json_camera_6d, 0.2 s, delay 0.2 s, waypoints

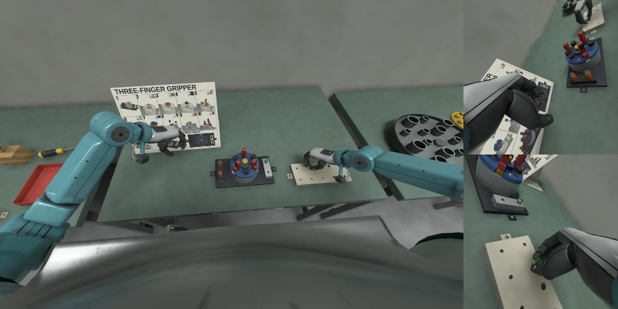R 346 50 684, 1 53 85, -57 -70 44, 7, tips 16 35 124, 24 57 125, 7 58 125. L -207 -19 575, 0 52 85, -65 65 -40, 30, tips 15 -24 124, 24 -70 125, 6 -69 125. Base. Camera 651, 0 -53 -85
{"right": {"position": [0.346, 0.050, 0.684], "rotation": [-0.822, 0.485, -0.298, -0.569, -0.695, 0.440], "gripper": 0.007, "thumb": [0.016, 0.035, 0.124], "index": [0.024, 0.057, 0.125], "middle": [0.007, 0.058, 0.125]}, "left": {"position": [-0.207, -0.019, 0.575], "rotation": [0.761, 0.551, -0.341, -0.648, 0.649, -0.398], "gripper": 0.030, "thumb": [0.015, -0.024, 0.124], "index": [0.024, -0.070, 0.125], "middle": [0.006, -0.069, 0.125]}, "base": [0.000, 0.000, 0.000]}

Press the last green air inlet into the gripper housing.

{"right": {"position": [0.346, 0.041, 0.669], "rotation": [-0.821, 0.485, -0.301, -0.571, -0.700, 0.429], "gripper": 0.000, "thumb": [0.016, 0.043, 0.122], "index": [0.023, 0.054, 0.124], "middle": [0.006, 0.053, 0.124]}, "left": {"position": [-0.207, -0.019, 0.575], "rotation": [0.761, 0.551, -0.341, -0.648, 0.649, -0.398], "gripper": 0.030, "thumb": [0.015, -0.024, 0.124], "index": [0.024, -0.069, 0.126], "middle": [0.006, -0.070, 0.125]}, "base": [0.000, 0.000, 0.000]}
